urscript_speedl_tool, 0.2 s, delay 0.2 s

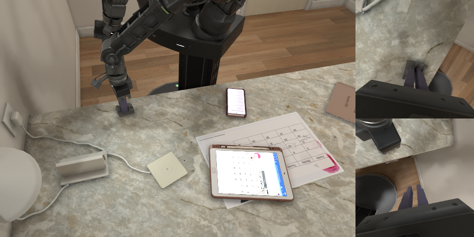R -273 637 845, -31 95 -3, -93 -31 -20, 14. L -199 758 688, 0 100 -1, -44 0 90, 7. Camera 774, 1 76 64, 100 -2 0

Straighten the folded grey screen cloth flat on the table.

speedl(in_tool([0.000, 0.000, 0.000, 0.00, 0.00, 0.00]), a=5) # right
rq_move(222) # right
speedl(in_tool([0.004, -0.001, -0.025, 0.00, 0.00, 0.00]), a=5) # left
rq_move(237) # left
